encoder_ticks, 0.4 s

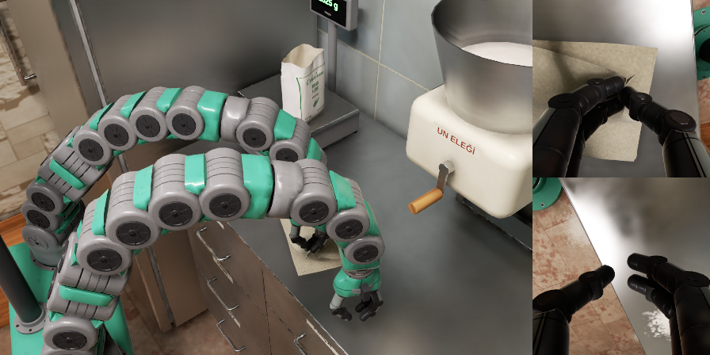R joints 17 10 0 19 1 25 -11, 607 -376 984, 0 0 -100, 100 -9 0, 12, tips 0 -15 145, 12 14 147, -12 13 146. L joints -39 15 5 13 -7 28 25, 613 -145 957, 0 0 -100, -99 14 0, 0, tips 0 6 147, 12 -5 148, -12 -4 148. Camera 243 -952 1966, 24 71 -66, 92 -38 -6
2238,2160,2044,2265,2056,2329,1920,12,0,-15,145,12,14,147,-12,13,146,1600,2219,2104,2195,1967,2362,2334,0,0,6,147,12,-5,148,-12,-4,148

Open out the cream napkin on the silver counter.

2238,2160,2044,2265,2056,2329,1920,12,0,-15,145,12,14,147,-12,14,146,1600,2219,2103,2195,1967,2362,2334,1,0,-4,142,12,3,144,-12,4,144
